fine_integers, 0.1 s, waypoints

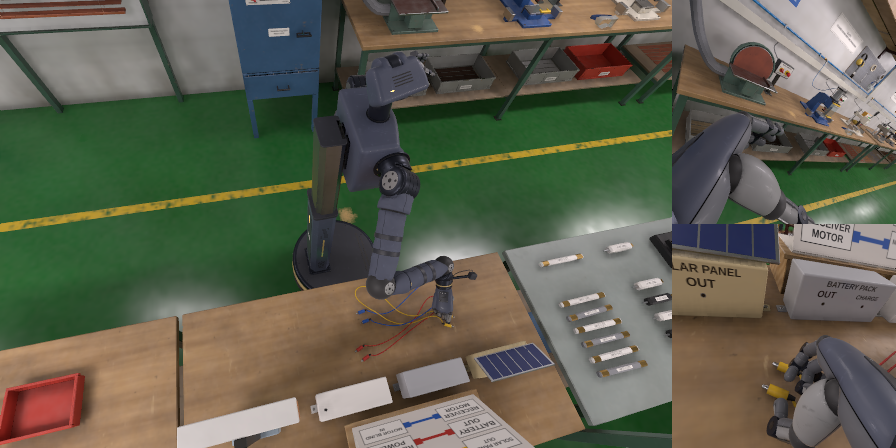R 271 -585 15, 33 -27 -90, -50 -86 8, 11, tips 17 28 107, 17 65 108, 6 43 74, -10 40 66, -22 39 60. L 477 448 361, 96 -6 -29, -8 -99 -8, 96, tips 15 12 123, 21 -106 124, 4 -106 125, -13 -107 122, -28 -104 102. Base. Camera -349 -774 1310, 19 45 -87, 97 -24 8
27129,-58542,1549,28031,-7197,5833,1108,1724,2837,10661,1741,6548,10767,598,4343,7397,-980,4018,6623,-2154,3931,5967,47667,44822,36134,-25024,1825,-18653,9600,1502,1198,12309,2112,-10566,12423,400,-10620,12530,-1256,-10689,12155,-2816,-10437,10222,0,0,0

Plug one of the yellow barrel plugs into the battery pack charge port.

27197,-58891,-386,28073,-7072,5865,1105,1735,2795,10677,1701,6555,10766,577,4359,7335,-994,4001,6590,-2100,3891,5968,47671,44841,36132,-25064,1974,-18690,9600,1500,1195,12309,2112,-10562,12425,400,-10616,12531,-1257,-10692,12153,-2816,-10435,10223,-11,-1,-1
